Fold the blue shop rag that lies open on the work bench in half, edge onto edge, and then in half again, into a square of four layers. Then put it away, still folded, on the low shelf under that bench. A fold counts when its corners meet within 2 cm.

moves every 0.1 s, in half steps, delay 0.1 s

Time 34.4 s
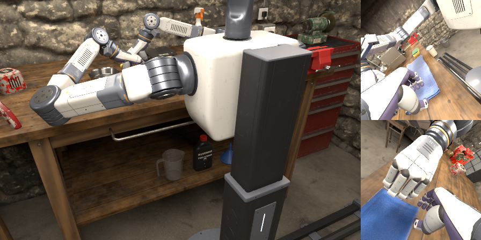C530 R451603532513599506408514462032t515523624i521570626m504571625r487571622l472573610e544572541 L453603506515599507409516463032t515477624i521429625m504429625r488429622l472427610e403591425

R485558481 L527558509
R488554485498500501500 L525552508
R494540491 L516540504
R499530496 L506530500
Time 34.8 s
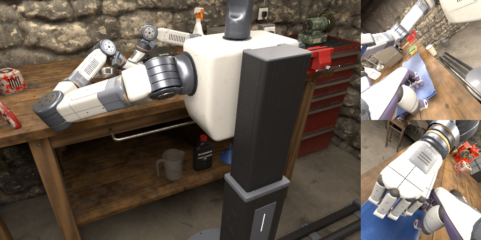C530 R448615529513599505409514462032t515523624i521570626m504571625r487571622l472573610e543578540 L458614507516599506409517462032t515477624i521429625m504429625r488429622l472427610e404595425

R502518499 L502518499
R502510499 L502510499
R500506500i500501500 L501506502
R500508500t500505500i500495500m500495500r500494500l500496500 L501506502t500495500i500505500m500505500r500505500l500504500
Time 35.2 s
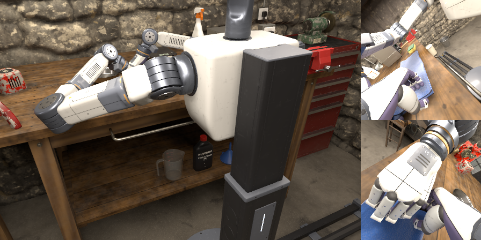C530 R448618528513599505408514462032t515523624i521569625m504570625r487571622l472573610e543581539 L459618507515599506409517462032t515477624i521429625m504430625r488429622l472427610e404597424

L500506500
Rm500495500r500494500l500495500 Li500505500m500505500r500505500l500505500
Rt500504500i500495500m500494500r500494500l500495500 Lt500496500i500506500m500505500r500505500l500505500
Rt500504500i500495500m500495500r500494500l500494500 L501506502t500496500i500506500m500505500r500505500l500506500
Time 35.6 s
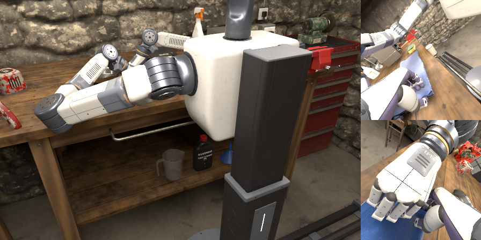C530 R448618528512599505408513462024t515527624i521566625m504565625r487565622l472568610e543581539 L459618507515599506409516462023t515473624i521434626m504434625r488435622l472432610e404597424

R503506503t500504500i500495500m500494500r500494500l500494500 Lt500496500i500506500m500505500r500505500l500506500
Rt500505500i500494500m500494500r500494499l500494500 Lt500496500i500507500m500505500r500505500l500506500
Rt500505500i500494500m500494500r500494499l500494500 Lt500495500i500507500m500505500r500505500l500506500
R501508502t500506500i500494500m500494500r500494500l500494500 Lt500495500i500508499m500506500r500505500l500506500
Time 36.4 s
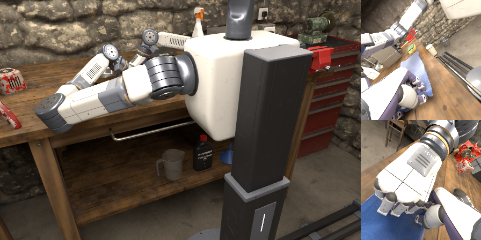C530 R449618528513599505408514462005t515532625i521553626m504551626r487551622l473552609e543581539 L460618508516599507409517462005t515466625i521447626m504445626r487447622l472447609e404597424

Rt501513497i499495498m501498499 L496508501t501493498m500503499r500505499l500503500
Rt502521494i499492497m501497498 Lt501485496i499509497m501504498
R499508502t502526491i498489495m501494497 Lt502477492i498514495m501507497
Lt503475490i498515494m501507496
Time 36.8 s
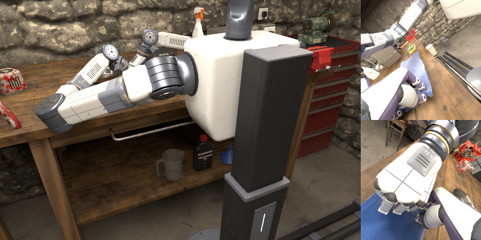C530 R449618528513599505408514462001t515535625i521551626m504550626r487547622l472549609e543581539 L460618508516599507409517462002t515465625i521448626m504447626r487451622l472451609e404597424

hold
Lt503476491
Ri500488495
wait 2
R510486506499500502500e518480514 L510486506497500503500
R523464510499500504500e533464524 L526462512497500505500
R540446518498500507500 L546444519496500507500
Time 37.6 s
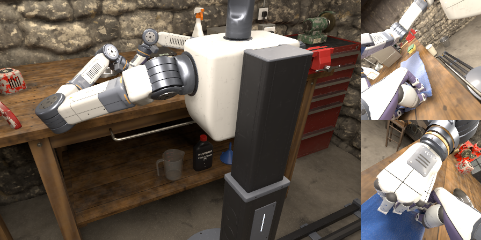C530 R449617528512599505408513462000t515536625i521551626m505551626r487547622l472549609e544580540 L460617508515599506409516462001t514464625i519448626m504448625r487452622l472451609e405597426

R553438519496500509500 L562436523496500509500
R564434524495500512500 L576434527495500512500
R574434528495500512500 L585434531493500514500
R581442532495500512500 L592442535493500514500
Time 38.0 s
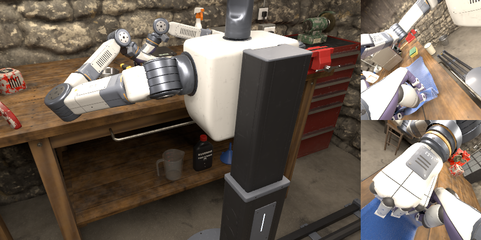C530 R459605532506600503408507462000t515537625i521551626m505551626r487547622l472549609e556575546 L472604512509600503408509462001t514464625i519448626m504448625r487453622l472451609e406594442

R587452533493500512500 L599454538493500514500
R594470533493500514500 L603472539494500516500
R599486536494500516500 L608488540494500518500
R597510536491500515500 L608510540494500516500m500506498
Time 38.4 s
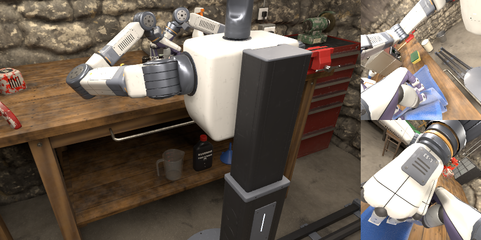C530 R477595539496600499408496462000t515537625i521552626m504551626r487547622l472549609e576577551 L491595520497600498408497462001t514464625i519448626m505449625r487453622l472451609e416586468

R592526535493498514500 L603526537493500514500
R576536527495498512500 L585534531495500512500
R555534520496500509500 L562534523496500509500
R527522509 L532522512
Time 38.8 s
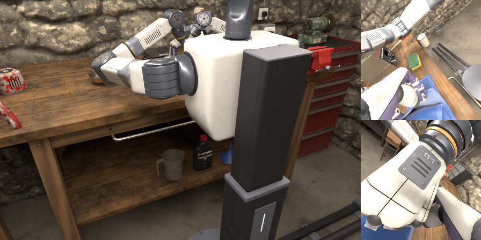C530 R495599545486599495409485462000t515537625i521552626m504551626r487547622l472549609e597586550 L512599527486599493409484462000t514464625i519449626m504450625r487453621l472451609e432582486

R507508502
hold
hold
L500500500500500500500
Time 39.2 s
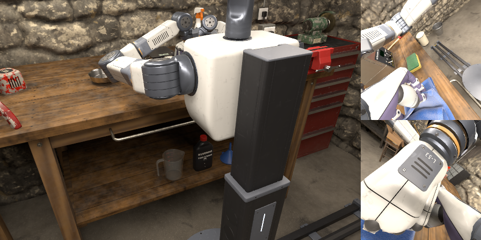C530 R499601547484598494409482462000t516537625i521552626m504551626r487547622l472549609e602588549 L516601529484598492409482462000t514465625i519449626m504450625r487453621l472451609e436582489

hold
L502500501
R504502499498500501500 L514502507501500502500
R510502497497500503500 L531504515501500504500e526486520
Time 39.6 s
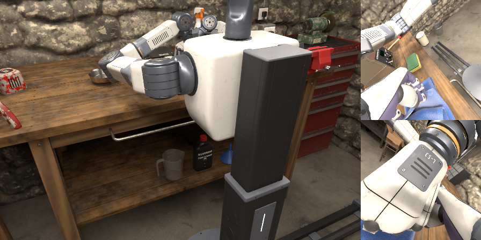C530 R499601547484598494409483462000t516537625i521552626m504551626r487547622l472549609e602588549 L516601529484598492409482462000t514465625i519449626m504450625r487453621l472451609e436582489

R515508500 L541508520
R518514504497500505500 L540514518499500504500
R516526504497500505500 L530530513497500505500
R514534507499500504500 L520546507499502504500
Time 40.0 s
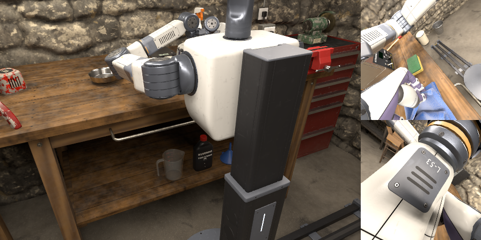C530 R502603546482598492409480463000t516537625i521552626m504551626r487547622l472549609e605590548 L523603533481598492410480462000t514465625i519449626m504450625r487453621l472451609e442580493

R510536506 L514548505
R505534505 L509542502500500500500
R501522502t501514494i499494497m500499498r500505500l499505501 L506526498t503483494i501508497m500499499r500495501l499495501
R498510501t500500499i500507500m499510500r500513501l498515501 Lt502498498i502492501m500489500r500489501l498485501
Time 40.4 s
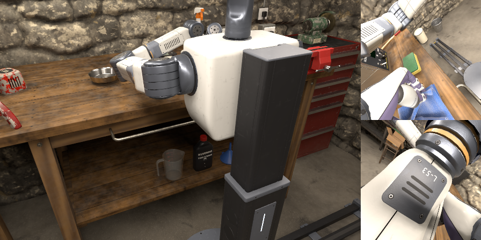C530 R504610547480598491410478463000t516537625i521552626m504551626r487547622l472549609e609594545 L526612534479597492410478462000t513465625i519449626m504450625r487453621l472451609e445584494

Rt499488500i500516501m500516500r500524502l499522501 Lt502510499i501483500m500481501r499480501l500479500
Rt499485501i500517500m500513500r500517500l501516500 Lt502513499i500482499m500486500r500484500l501483499
Rt499485500i500513499m500511499r501508499 Lt501513500i500486499m500489500r501492499
Rt500493500m500506500r500503498l501504499 Lt500506501i500494500r501494499l501495500
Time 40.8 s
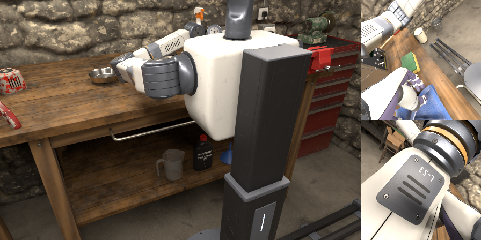C530 R504611547480598491410478463021t515529624i521565626m504564626r487567623l471569610e609594545 L526613534479597492410478462022t515471624i521435626m504434625r487435622l472432610e445585494

Rt500497500i500502500 Lt500501500
R502500501 L501500502
R514498505502500493500r500501500 L512500505502500493500i500501500
R528496511506500484500 L523500510506500484500
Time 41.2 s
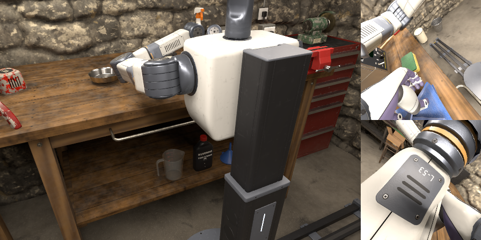C530 R504611548480598491410478463034t515522624i521571625m504570625r487570621l472573609e609594545 L526613534479597492410478462032t515477624i521429626m504429625r488430622l473427610e445585494

R537496515510500475500t500501500 L532502512509500479500
R540498516513500472500 L533502514510500477500
R528510513512500474500 L530498513509500481500
R517516508509500479500t500501500 L523494510506500484500
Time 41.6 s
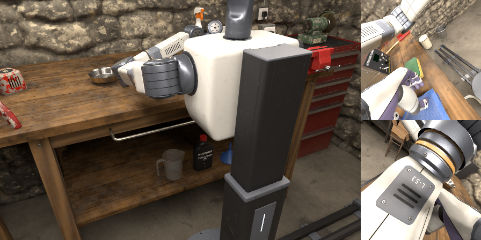C530 R511611551495600498408495462033t515522625i521571626m504570626r487570621l472573609e610589547 L533613536493600497408492462032t515476624i521430626m504429625r488429622l473427610e446590493

R507496502 L517480508503500489500
R502466499501500496500 L507466504502500493500
R502442499 L502458499503500495500
R506430500e498460509 L497458497503500495500t500498500i500502499m500502500r500502500l500502500
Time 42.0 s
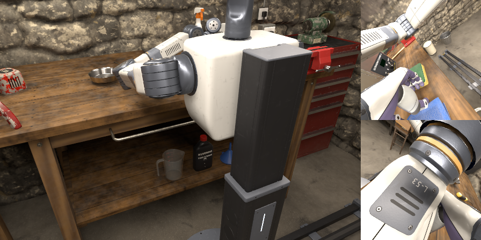C530 R514609552505600502408505462033t515523625i521571626m504570626r487570621l472573609e608586548 L536609538501600500408501462032t515476624i521430626m504429625r488429622l473427610e447591493

R522418496499506504500e515462502 L488456495503500495500t500496500i500504499m500501500
R544416493496512509500e545468492 L481454493502500493500t500499500i500501500m500502500
R570432483496516509500e573480478 L472460489502500493500t500496500i500502500e470484487
R590454474498518507500e594488465 L462470483503500495500t500501500i500499500m500499500e461492479
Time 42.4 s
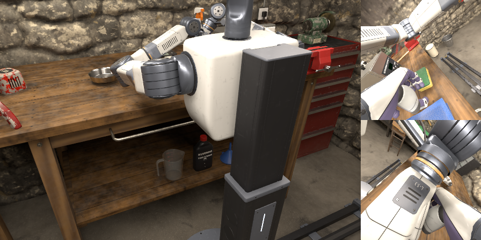C530 R518593551502600500406502466033t515523624i521571626m504570626r487570621l472573609e612578548 L534600537505600503408506462027t515474624i521433625m504431625r488431621l473428610e444588493

R598474465497520505500e607490451 L452476484503498495500m500501500
R605486460498518501500i500498500 L441486487500496494500l498501500
R612492456502512501500i501492500 L426490495497494488500m500501500
R500500500500500500500i503482500 L500500500500500500500t500501500i500499500m500499500r500499500l501499500
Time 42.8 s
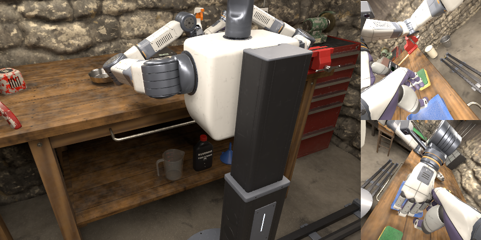C530 R535585546500600497402500483039t515524624i517585625m504570626r487570621l472573609e629575541 L530595531503600507406505468027t515474624i521432625m504432625r488431621l472429610e439585490

R467504507499492504500i507474501 L515500510497496495500
R463508510502492506500i503494499
Ri502514504 L517498495495504495500
R490504492i502516504 L519494495l500496499
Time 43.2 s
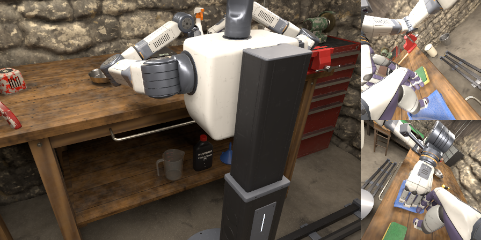C530 R537585547500600496401500485022t515523624i520549621m504570626r487570621l472573609e631575540 L527596531503600508406506466029t515475624i521431625m504431625r488430622l473431610e437586489

R492504492t500501500i502519504m500499500r500499500l500499500 L515494496i500501500m500501500r500501500l499497499
R508506500503500497500i502523504 L492496494496510507500t500497500l500498500
R533506506505502497500i502525504 L466496488493516506500t500499500
R565504495505506495500i502524502e561486459 L434502485491520506500t500497500i500501500m500501500l500499500
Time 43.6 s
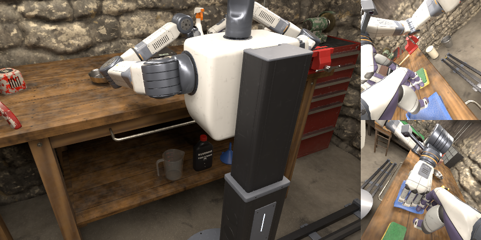C530 R538584547499600497401498484025t515524625i521558624m504570625r487570621l472572609e632576539 L527596530506600508406509466028t515475624i521432625m504431625r488431621l473430609e436587488

R589498476505508497500i499506501 L409510485493520504500t500501500i500500501
R596498458504508499500i498496500 L397518488494522502500
R593502446502508499500i498491500 L398526496496522501500
R593508444499510498500 L409546510497522505500m500499500
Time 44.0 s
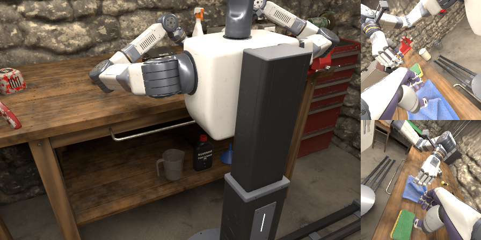C530 R554584543500600501401500489034t515524625i522576626m504569625r487570621l472572609e648572527 L511597527505600502402506480027t515474624i521432626m504432625r488431621l473429609e428590480

R591512447499510498500 L432564518498522509500i500500499
R592518451498510499500 L490562517500516508500
R595522452498508501500e558444336 L551550513500508506500
R595524454500508500500e539456334 L593528508
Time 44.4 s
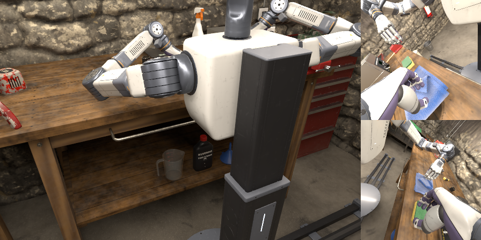C530 R574587531501600501400501496031t515524625i521570626m504569625r487570621l472572609e666562498 L497608529502600500400502494028t515475624i521432625m504431625r488431621l472429609e425594475

R596526458500510500500 L607512505
R597530460500510500500 L609502504501500502500
R595530460500508500500 L608500502501500504500t500499500r500505500l500505500e564486553
R585526463499508498500 L602488502501496502500t500494499i500502500m500502500
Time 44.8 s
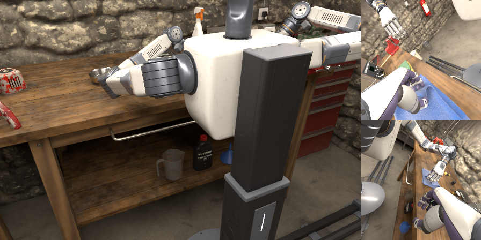C530 R593592522500600501400500503031t515524625i521570626m504569625r487570621l472572609e671555464 L518612531500600500400500495028t515475624i521432625m504431625r488431621l472429609e436596485

R574522468499508498500 L593476500501492498500t500492498i500503499m500502499
R556518477 L541456497501486489500t500502500i500500501m500500501r500496500l500497500
R541514483499504498500 L478440494504480482500t500505501m500499500
R520506490 L427440490503480481500i500498501l500496500
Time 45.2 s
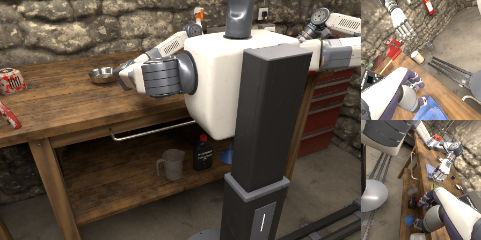C530 R609597515500600501400500508031t515524625i521570626m504569625r487570621l472572609e668556444 L536607530501600500401501490021t515469623i521434625m504433625r488435622l472433609e446592492

R505500495 L404454488504482482500
L394468491502484485500
L394478491503484487500
L395494493502486491500
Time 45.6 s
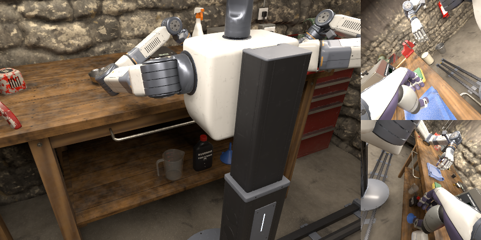C530 R612598514501600501400501509031t515524625i521570626m504569625r487570621l472572609e667556440 L518597529514599504404515476028t515475624i521432626m504432625r488431622l472429609e431594482

L395508495502488493500
L404518497503490495500
R498500501 L419522499501492496500
L440520501499494498500
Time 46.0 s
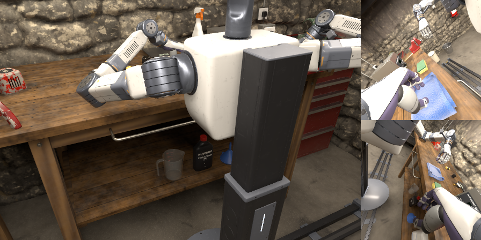C530 R612598514501600501400501509031t515524625i521570626m504569625r487570621l472572609e667556441 L497598527519598508408521468028t515475624i521432626m504432625r488431622l472429609e419598466

L457516501499496498500
L475508500
hold
hold
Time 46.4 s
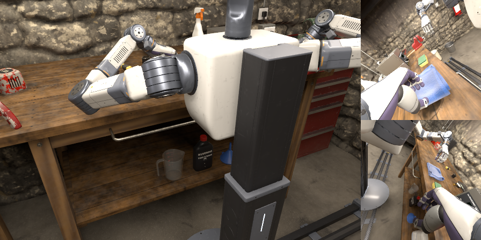C530 R612598514501600501400501509031t515524625i521570626m504569625r487570621l472572609e667556441 L487601528521597509409523465028t515475624i521432626m504432625r488431622l472429609e415600459

hold
L518502522496498509500
L537504546493494519500
L559504567488498526500
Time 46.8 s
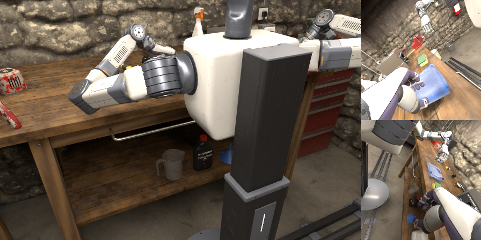C530 R612598514501600501400501509031t515524625i521570626m504569625r487570621l472572609e667556441 L488601529519598508409520464028t515475624i521432626m504432625r488431622l472429609e416599461

L574506577487502530500
L581508578488504532500e583438610
L577512571490504532500
L565518557493502527500
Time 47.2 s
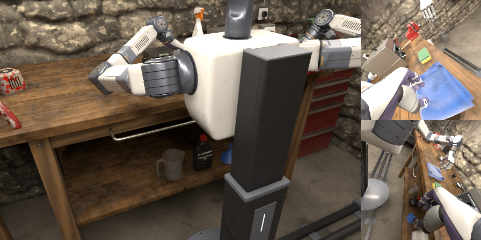C530 R612598514502600501400501509031t515524625i521570626m504569625r487570621l472572609e667556441 L501602544498600499407498464028t515475624i521432626m504432625r488431622l472429609e430589483

L550526540495502520500
L529534523497500511500
L511536510
L501534502
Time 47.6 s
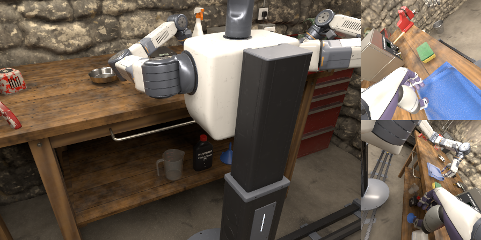C530 R612598514501600501400501509031t515524625i521570626m504569625r487570621l472572609e667556441 L512607552483598494408482466028t515475624i521432626m504432625r488431622l472429609e444583494

L499528498
L500518500
L502504499
L499478498
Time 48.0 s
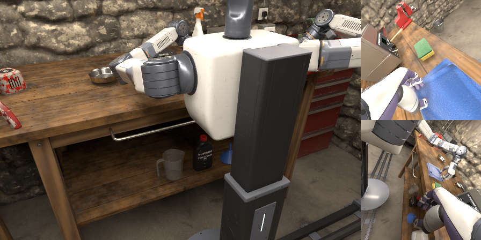C530 R612598514501600501400501509031t515524625i521570626m504569625r487570621l472572609e667556441 L512613553483598494408482465028t515475624i521432626m504432625r488431622l472429609e444586493

L499456488
L501458458
L505474426
L508494407
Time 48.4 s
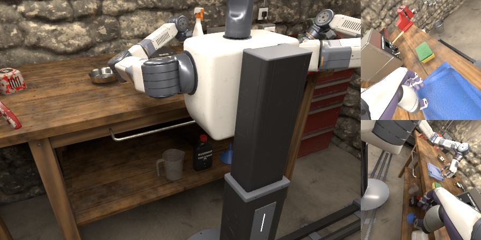C530 R612598514501600501400501509031t515524625i521570626m504569625r487570621l472572609e667556441 L512607549483598494408482465028t515475624i521432626m504432625r488431622l472429609e443584493

L512508404e464512472
L517522423e475518478
L523528446e493524488
L526530472e506520498
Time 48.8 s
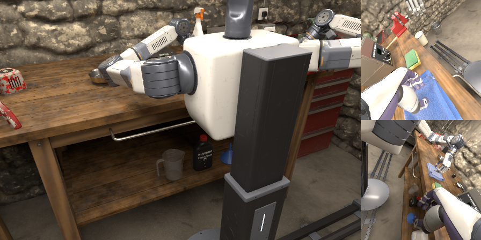C530 R612598514501600501400501509031t515524625i521570626m504569625r487570621l472572609e667556441 L514608531483598495408482465028t515475624i521432626m504432625r488431622l472429609e435587487

L527524491
L525518502
L524512504
L524508504
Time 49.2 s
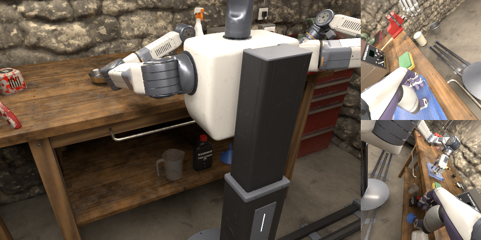C530 R612598514501600501400501509031t515524625i521570626m504569625r487570621l472572609e667556441 L519613527483598494408482465028t515475624i521432626m504432625r488431622l472429609e437590488

L524506504
L515504502
L507498502
L501478502501500496500m500499501
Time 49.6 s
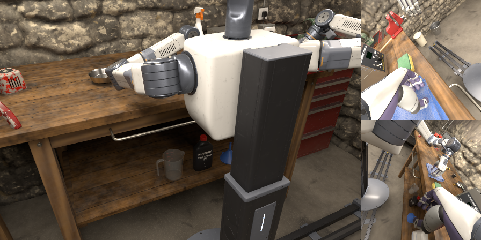C530 R612598514501600501400501509031t515524625i521570626m504569625r487570621l472572609e667556441 L524614528483598494408482465027t515475624i521432626m504432625r488431622l472429609e441590490

L494458502504500491500
L465448499507498481500
L431450496509496473500
L401462493511496470500
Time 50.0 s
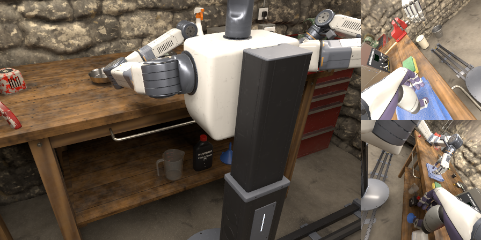C530 R612598514501600501400501509031t515524625i521570626m504569625r487570621l472572609e667556441 L522607528490599497407490465028t515475624i521432626m504431626r488431622l472429609e437589488

L388476493513496470500
L385490497513496470500
L390498500509498473500
L404504499507500481500
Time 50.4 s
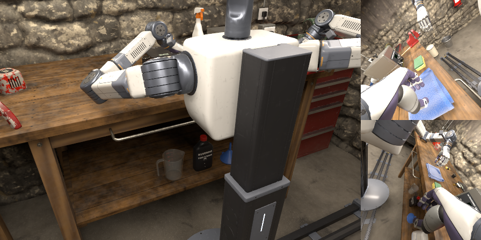C530 R612598514501600501400501509031t515524625i521570626m504569625r487570621l472572609e667556441 L501601528512599506408513462028t515475624i521432626m504431626r488431622l472429609e421597469

L424504495505502488500
L458504497
L485502500
L500500500
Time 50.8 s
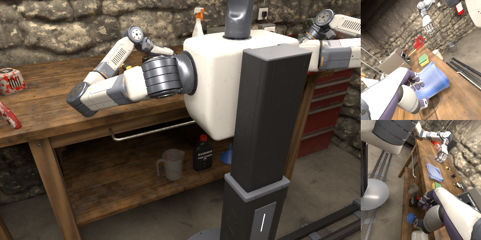C530 R612598514501600501400501509031t515524625i521570626m504569625r487570621l472572609e667556441 L485602527523597510410525463028t515475624i521432626m504431626r488431622l472429609e415601456

hold
L506500500i500501499m500501499r500502500l500502500
L529502501499498502500t500495499i500504499m500502499
L557502503497498505500t500498500i500502500m500502500
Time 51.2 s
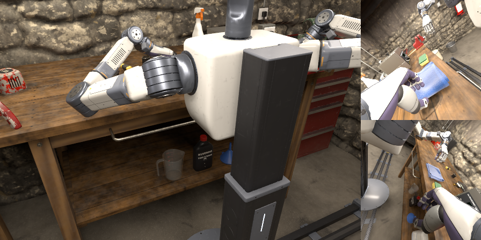C530 R612598514501600501400501509031t515524625i521570626m504569625r487570621l472572609e667556441 L486602527522597509410524463028t515475624i521432625m504431626r488431622l472429609e415600456

L588504505496498507500t500495499i500502500m500501500
L609508506496500507500t501489497i500505498m500503499
L615512504498500507500t500499500i500501500m500501500
L615514504498500509500t500504502i500498501
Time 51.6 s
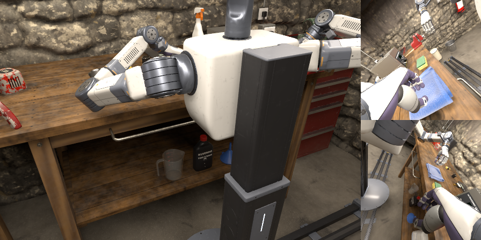C530 R612598514502600501400501509031t515524625i521570626m504569625r487570621l472572609e667556441 L502603528518598507410519462019t515469623i521436625m504434625r488433621l472431609e421600467

L607516507496500509500t499507502m500499501
L596520510496500509500
L573528510496500507500
L547532506498500507500
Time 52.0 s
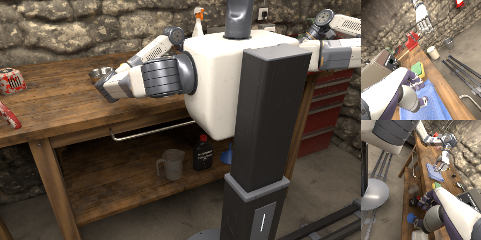C530 R612598514502600501400501509031t515524625i521570626m504569625r487570621l472572609e667556441 L524606529511599504408512461023t515472624i521434626m504434625r488433622l472431609e434599482

L522530505499500504500
L509526502
L500520500e497504495
L500514500
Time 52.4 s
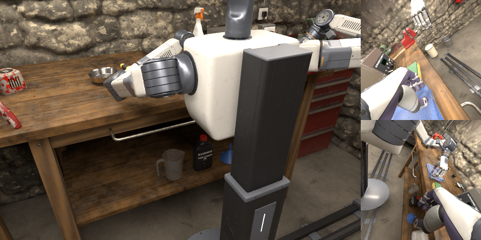C530 R612598514501600501400501509031t515524625i521570626m504569625r487570621l472572609e667556441 L530613530507600503408508461024t515473624i521434626m504434625r488433622l472431609e439600485

L500506500
hold
hold
Lt500495500i500506500m500505500r500505500l500505500
hold
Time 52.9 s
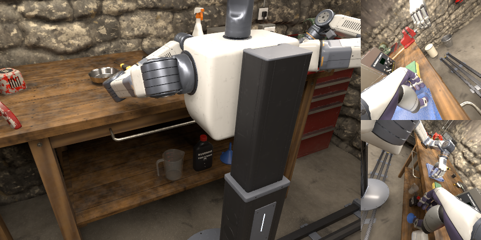C530 R612598514501600501400501509031t515524625i521570626m504569625r487570621l472572609e667556441 L530614530508600503408508461024t515473624i521434626m504434625r488433622l472431609e438600484

Lt500495500i500506500m500506500r500505500l500505500
Lt500495500i500506500m500506500r500505500l500505500
Li500506500m500506500r500505500l500505500
Lt500495500i500506500m500506500r500505500l500505500
